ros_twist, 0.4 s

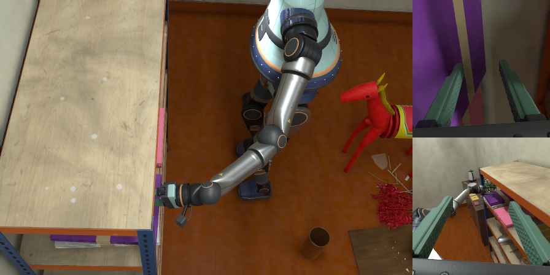R 251 -102 458, 28 96 -7, 93 -29 -22, 80. L 564 687 113, 96 0 -27, 27 0 96, 50. Camera 440 1256 1390, -6 -52 -85, -100 0 7

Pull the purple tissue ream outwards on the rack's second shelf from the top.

right_twist: {linear: {x: 0.000, y: 0.000, z: 0.000}, angular: {x: 0.00, y: 0.00, z: 0.00}}
right_gripper: {position: 0.080}
left_twist: {linear: {x: 0.029, y: -0.012, z: -0.007}, angular: {x: 0.01, y: 0.01, z: -0.02}}
left_gripper: {position: 0.050}
